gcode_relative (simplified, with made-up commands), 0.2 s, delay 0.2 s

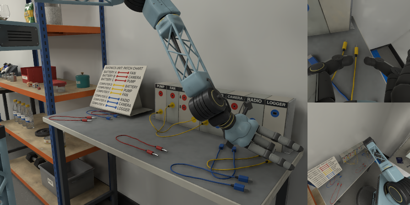R 366 -819 57, 43 -65 -63, -73 -66 17, 25, tips 0 -25 158, 30 124 157, 0 23 160, -30 124 157. Base. Camera -469 -713 412, 92 31 -24, 32 -95 -1

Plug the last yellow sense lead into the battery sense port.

G91 G1 X15.9 Y-20.3 Z-12.4 A0.0 B0.0 C0.5 S24.8
